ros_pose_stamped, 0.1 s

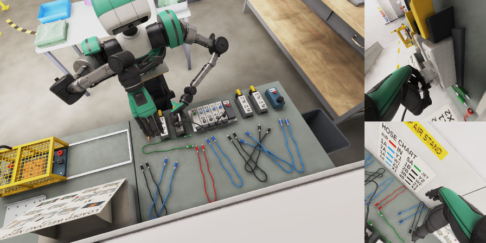R 549 -58 440, 0 0 -100, 100 0 0, 96, tips 15 -12 123, 21 106 124, 4 106 125, -13 107 122, -28 104 102. L 454 36 92, 92 -26 -29, 29 95 9, 3, tips 18 -33 106, 19 -57 107, 7 -45 63, -10 -43 56, -22 -42 51. Base. Camera 883 -40 992, -45 11 -89, 41 91 -9
right_pose: {position: {x: 0.5490, y: -0.0579, z: 0.4404}, orientation: {x: -0.707, y: -0.707, z: -0.002, w: 0.000}}
right_gripper: {position: 0.0960}
right_thumb: {thumb_x: 0.0149, thumb_y: -0.0120, thumb_z: 0.1231}
right_index: {index_x: 0.0211, index_y: 0.1056, index_z: 0.1242}
right_middle: {middle_x: 0.0039, middle_y: 0.1062, middle_z: 0.1253}
right_ring: {ring_x: -0.0125, ring_y: 0.1067, ring_z: 0.1216}
right_little: {little_x: -0.0282, little_y: 0.1043, little_z: 0.1022}
left_pose: {position: {x: 0.4544, y: 0.0364, z: 0.0925}, orientation: {x: 0.146, y: 0.788, z: -0.053, w: 0.595}}
left_gripper: {position: 0.0028}
left_thumb: {thumb_x: 0.0182, thumb_y: -0.0334, thumb_z: 0.1064}
left_index: {index_x: 0.0185, index_y: -0.0574, index_z: 0.1068}
left_middle: {middle_x: 0.0067, middle_y: -0.0449, middle_z: 0.0626}
left_ring: {ring_x: -0.0100, ring_y: -0.0433, ring_z: 0.0556}
left_little: {little_x: -0.0218, little_y: -0.0418, little_z: 0.0508}
base: {forward: 0.0000, left: 0.0000, turn_left: 0.000}

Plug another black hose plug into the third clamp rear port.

left_pose: {position: {x: 0.4546, y: 0.0365, z: 0.0881}, orientation: {x: 0.147, y: 0.788, z: -0.053, w: 0.595}}
left_gripper: {position: 0.0000}
left_thumb: {thumb_x: 0.0190, thumb_y: -0.0404, thumb_z: 0.1030}
left_index: {index_x: 0.0199, index_y: -0.0504, index_z: 0.1038}
left_middle: {middle_x: 0.0067, middle_y: -0.0450, middle_z: 0.0626}
left_ring: {ring_x: -0.0101, ring_y: -0.0436, ring_z: 0.0554}
left_little: {little_x: -0.0214, little_y: -0.0418, little_z: 0.0508}
base: {forward: -0.0001, left: 0.0001, turn_left: 0.000}
